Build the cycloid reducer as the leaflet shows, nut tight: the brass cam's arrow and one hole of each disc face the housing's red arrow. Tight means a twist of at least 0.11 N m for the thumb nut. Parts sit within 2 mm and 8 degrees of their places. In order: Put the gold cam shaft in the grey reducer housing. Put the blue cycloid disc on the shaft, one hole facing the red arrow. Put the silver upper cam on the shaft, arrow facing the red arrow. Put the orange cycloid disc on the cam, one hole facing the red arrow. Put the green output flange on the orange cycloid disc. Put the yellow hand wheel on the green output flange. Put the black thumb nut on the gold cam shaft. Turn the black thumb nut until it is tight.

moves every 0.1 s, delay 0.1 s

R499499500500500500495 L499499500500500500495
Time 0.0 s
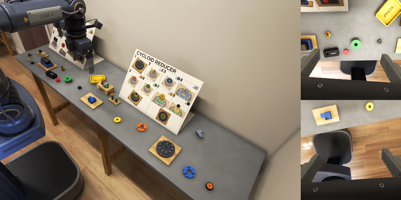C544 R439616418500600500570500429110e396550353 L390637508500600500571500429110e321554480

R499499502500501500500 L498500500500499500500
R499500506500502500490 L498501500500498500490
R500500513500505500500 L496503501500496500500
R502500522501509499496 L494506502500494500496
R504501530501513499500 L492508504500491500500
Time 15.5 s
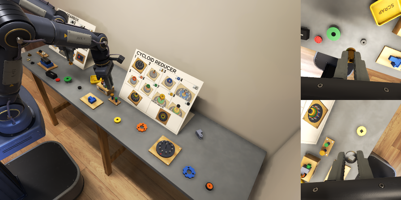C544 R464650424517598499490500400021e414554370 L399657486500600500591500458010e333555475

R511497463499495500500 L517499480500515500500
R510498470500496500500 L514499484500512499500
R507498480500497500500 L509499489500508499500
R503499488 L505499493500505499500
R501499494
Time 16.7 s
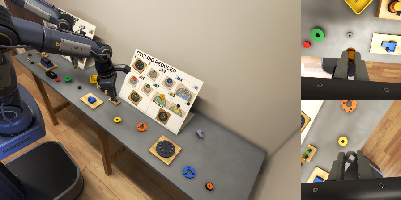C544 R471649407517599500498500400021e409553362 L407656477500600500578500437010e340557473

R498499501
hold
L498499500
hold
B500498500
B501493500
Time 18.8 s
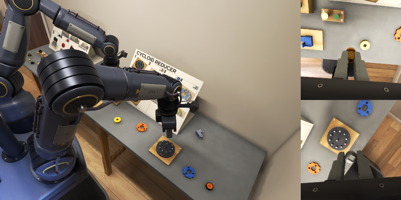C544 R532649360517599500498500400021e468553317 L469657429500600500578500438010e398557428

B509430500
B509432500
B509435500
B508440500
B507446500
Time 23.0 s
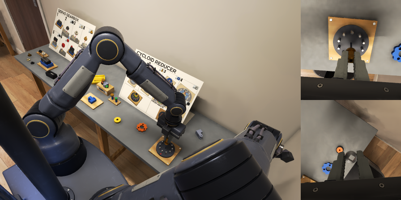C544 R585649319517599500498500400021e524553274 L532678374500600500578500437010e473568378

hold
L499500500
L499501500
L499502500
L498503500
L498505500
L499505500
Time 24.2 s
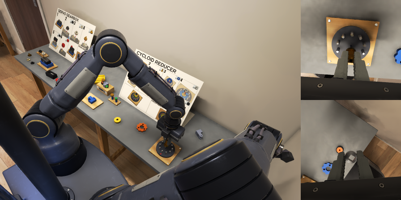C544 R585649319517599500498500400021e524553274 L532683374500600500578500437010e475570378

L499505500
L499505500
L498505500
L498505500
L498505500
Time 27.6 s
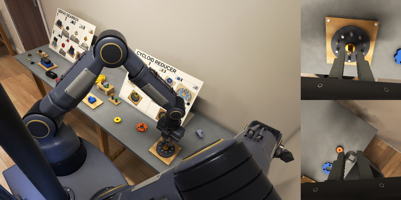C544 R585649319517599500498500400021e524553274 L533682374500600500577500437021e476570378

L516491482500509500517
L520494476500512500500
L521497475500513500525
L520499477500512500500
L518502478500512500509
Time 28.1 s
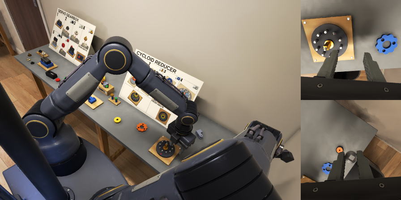C544 R585649319517599500498500400021e524553274 L542679365500600500566500425046e480573374

L517505480500512499500
L516508481500512499509
L516512481500512500500
L515514482499511500508
L513514484499510500500
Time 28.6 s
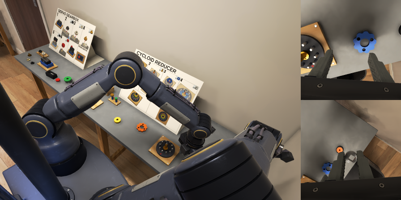C544 R585649319517599500498500400021e524553274 L552683354500600500547500412064e488582369

L510511488500508499500
L506508492500505499500
L502505495500503499500
hold
L499500499500501500500
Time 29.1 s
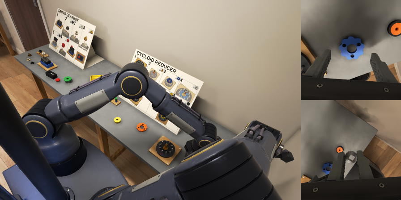C544 R585649319517599500498500400021e524553274 L557689348500600500535500407072e493589366

hold
hold
L499502500500500500503
L499505500500500500495
L499510500
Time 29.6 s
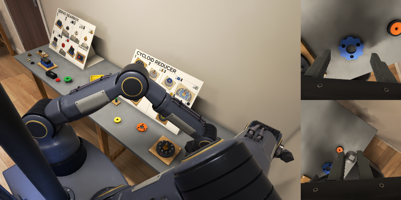C544 R585649319517599500498500400021e524553274 L557690348499600500534500406072e493589365

L499513500500499499490
L498514500
L498514500500500500500
L498511500
L499507500
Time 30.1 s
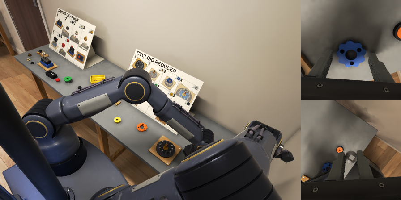C544 R585649319517599500498500400021e524553274 L557697347500600500535500406065e495593365

hold
L499500501
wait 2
L499499500500500500460
L499499500500500500460
L499499500500500500460
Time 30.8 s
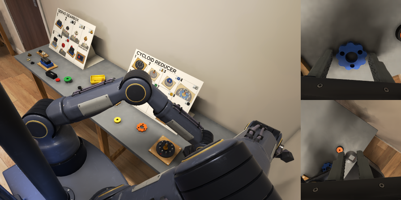C544 R585649319517599500498500400021e524553274 L557698348500600500535500406065e495594365

L499499500500500500460
L499499500500500499490
L498499500500500499490
L498499500500500500490
hold
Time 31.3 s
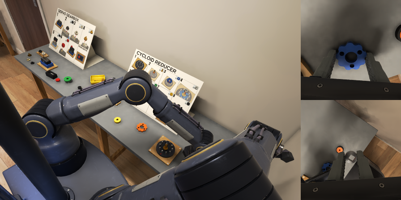C544 R585649319517599500498500400021e524553274 L557698348500600500535500406054e495594365

hold
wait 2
L499497500
L499493500
L499488500
L497483501500499500500
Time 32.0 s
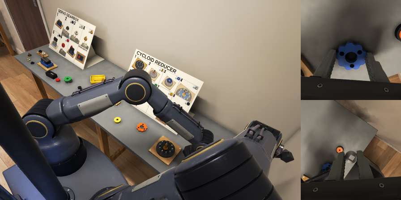C544 R585649319517599500498500400021e524553274 L557698348500600500535500406054e495594365

L495479503500498500500
L493477505500497500500
L490478509500495500500
L486479514500493500500
L483481519500492500500
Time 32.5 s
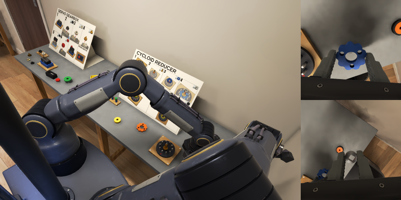C544 R585649319517599500498500400021e524553274 L555687350500600500540500408054e491586367

L481484521500491500500
L479488522500491500500
L479492522500492501500
L480496521500492501500
L480498521500493500500
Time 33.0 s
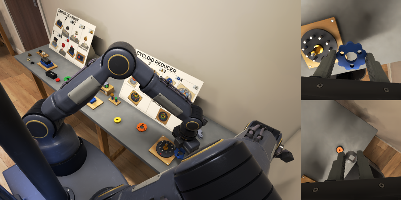C544 R585649319517599500498500400021e524553274 L546680360500600500552500415054e482575373

L480500521500494500500
L481501520500494500500e490493513
L483502517500494500500
L486502514500496500500
L491502509500498500500
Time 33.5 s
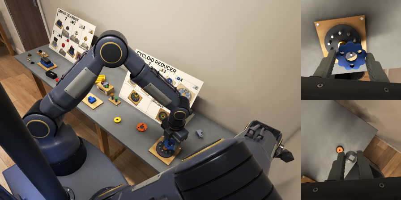C544 R585649319517599500498500400021e524553274 L535680371500600499563500423054e476570379

L494501506501499500500
L497500503501499500500
L498499501
hold
hold
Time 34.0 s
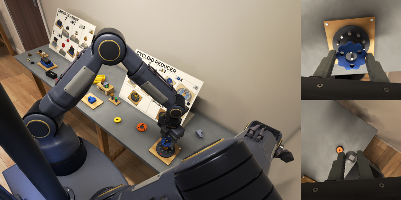C544 R585649319517599500498500400021e524553274 L532681374500600500566500424054e474569380

hold
L499500499
L499501499
L498502500
L498503500
L498504500
L499505500
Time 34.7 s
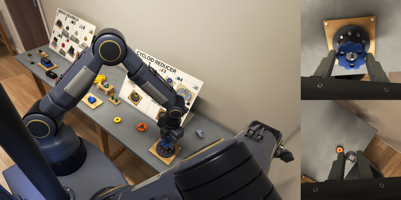C544 R585649319517599500498500400021e524553274 L532682374500600500565500424054e475570380

L499505500
L499505500
L498505500
L498505500
L499505500
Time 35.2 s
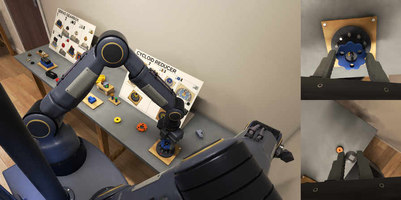C544 R585649319517599500498500400021e524553274 L532685374500600500565500424054e476571380

L499505500
L499505500
L499505500
L499505500
L499505500
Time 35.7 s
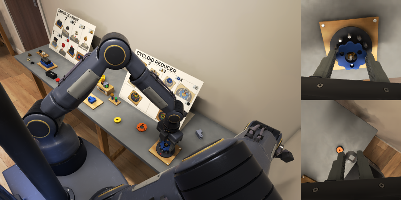C544 R585649319517599500498500400021e524553274 L532688374500600500565500424054e478573380

L499504500
L499503500
L498502500
L498502500
L498501499499500500500
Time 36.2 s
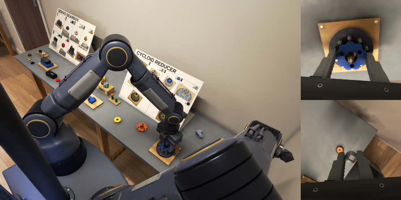C544 R585649319517599500498500400021e524553274 L532690374500600500565500424054e479574380

L499499500500500500500
L499499500500500500500
hold
hold
hold
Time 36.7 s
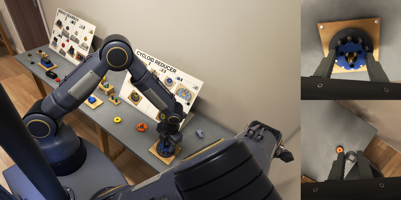C544 R585649319517599500498500400021e524553274 L532691374500600500565500424054e479574380

hold
L498499500500500500514
L498499499500500500509
hold
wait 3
L499498501500498500500
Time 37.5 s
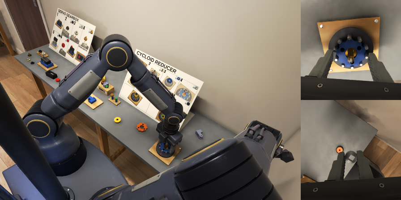C544 R585649319517599500498500400021e524553274 L532690374500600500565500424063e479574380

L499497501500495500489
L500497500500491499500
L500498500500487499490
L499499500500484500500
L499499501500482500490
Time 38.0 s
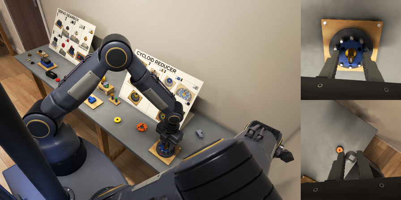C544 R585649319517599500498500400021e524553274 L532690374500600500575500434041e479573378

L499499501500482500500
L499499500500483500491
L499499500500483500500
L499499500500485500496
L499500501500489500500
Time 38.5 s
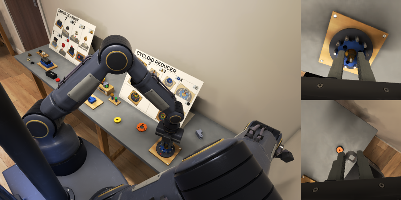C544 R585649319517599500498500400021e524553274 L533689374500600500593500464018e479573375

L499500501500493500500
hold
L499499500
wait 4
L499500500
L499501500
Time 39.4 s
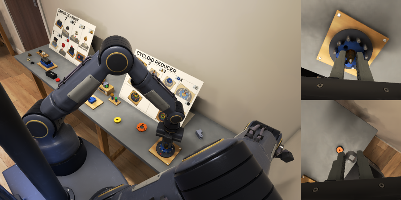C544 R585649319517599500498500400021e524553274 L533690374500600500596500472018e480573373

L498502500
L498503500
L499503500
L499503500
L499503500
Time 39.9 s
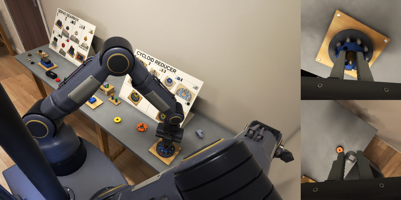C544 R585649319517599500498500400021e524553274 L533691374500600500596500472018e481574373

L498503500
L499502500
L499502500
L499502500
L499502500
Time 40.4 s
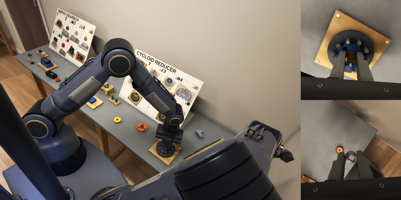C544 R585649319517599500498500400021e524553274 L533693374500600500596500472018e481575373

L499502500
hold
L499499500
hold
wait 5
R497500502 L498497500
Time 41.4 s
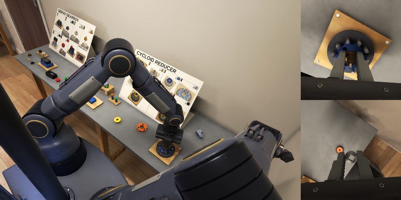C544 R585649319517599500498500400021e524553274 L533693374500600500596500472018e482575373

R494501504 L499493500
R491502509 L499487500
R487503513 L499482500
R483506517 L498480500
R480508521500501500500 L498479501
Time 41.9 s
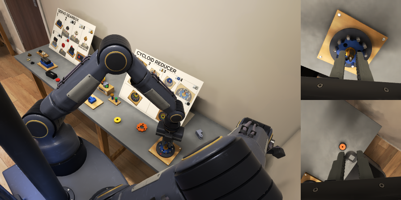C544 R581650323517599499498500400021e524553275 L533688374500600500596500472018e479572373

R479508524 L497482502500501500500
R479508524 L495487505500502500505
R478509523 L490491510500505500500
R478510523 L485492515500508499511
R479510522 L481493520500510499500
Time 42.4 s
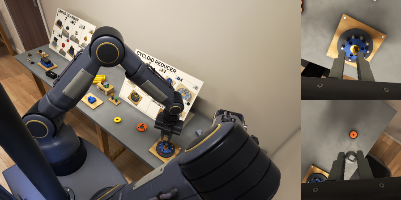C544 R570656336517599499497500400021e527553280 L530680378500600500594500467028e474567375

R478511522501501500500 L478494523500511500507
R479512522 L477496523500511501500
R479513521 L478497522500510500506
R479513521 L480498521500509500500
R478513522 L481499521500508500507
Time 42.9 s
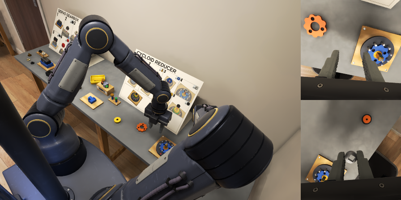C544 R559662346517599499496500400021e530555289 L519677388500600500587499451042e464563383

R479512521 L482499519500506500500
R480512521 L483499519500506500506
R480512521500501500500 L483500518500506500500
R479513522 L482501519500506500506
R478512522e503508526 L482502519501506500500
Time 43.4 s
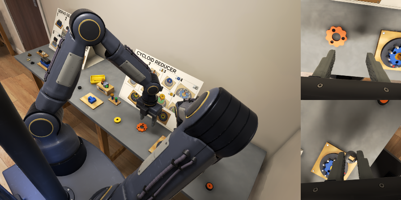C544 R548669358517599499495500400021e532557302 L510677398501600499580499440055e457561390

R479511521 L483503518501505500507
R480511522 L483504518500505501500
R481510522 L483504518500505501504
R484507518 L486503515500504500500
R487505514501501500500 L489502511
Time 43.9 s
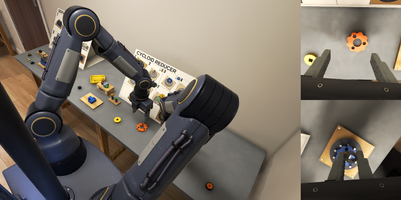C544 R537676370517599499495500400021e531562316 L501679409500600499573500432072e451561396

R491504509 L493502507500501500500
R495502506 L495502504500501500500
R498500502
L499499500
hold
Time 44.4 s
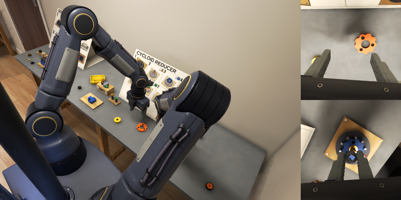C544 R533678375517599499494501400021e530563321 L497681412500600499571499430072e449561398

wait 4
R500500499 L500500498
hold
hold
hold
R499500499
R499501499
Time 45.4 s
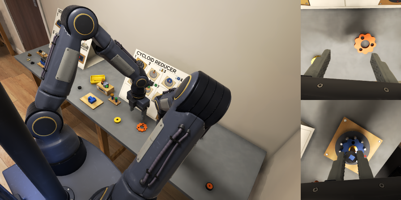C544 R533678375517599499494501400021e530563321 L497681412500600499571499430072e449561398

R499503499
R499504499499500500500
R498505499
R499505499
R499505499
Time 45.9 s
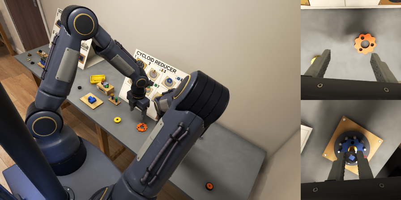C544 R533680375517599498494500400021e530564323 L497681412500600499571499430072e449561398

R499505499
R499505499
R499505499
R499505499
R499505499
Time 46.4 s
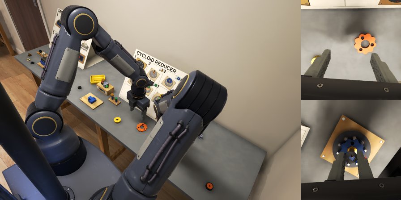C544 R533683374517599498494500400021e530566325 L497681412500600499571499430072e449561398

R500504499
R500503499
hold
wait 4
R500499500
R500500501
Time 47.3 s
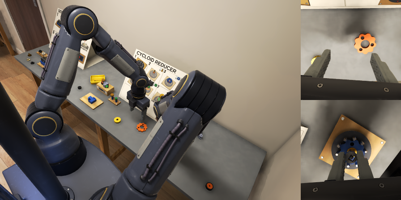C544 R533685374517599498494500400021e530566327 L497681412500600499571499430072e449561398

hold
R500501500
R500502499
R500503499
R500499499
